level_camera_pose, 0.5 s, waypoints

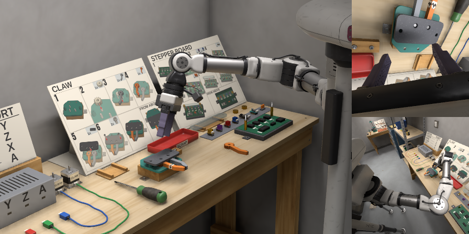R -57 679 1688, -26 92 -29, -21 -35 -91, 76. Camera 796, -1 35 94, 100 3 0
R486670672474592471479465409076

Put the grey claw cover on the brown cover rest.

R485669667467586461416454470076
